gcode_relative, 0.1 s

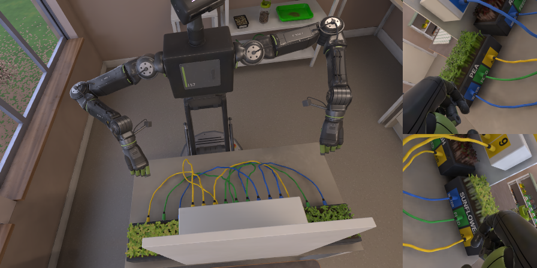R 416 -295 180, 16 -22 -96, 83 56 1, 15, tips 17 26 107, 17 68 108, 6 44 74, -10 40 66, -21 39 60. L 404 465 192, 8 17 -98, -91 42 0, 12, tips 17 -28 107, 17 -67 108, 6 -43 74, -10 -40 66, -21 -39 59. Base. Camera 830 13 1035, -55 -4 -83, 7 99 -10

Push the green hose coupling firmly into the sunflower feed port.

T1 G91 G1 X6.4 Y4.0 Z-4.6 A-0.8 B-1.4 C3.7 S15.0
T2 G91 G1 X0.0 Y0.0 Z0.0 A0.0 B0.0 C0.0 S12.2
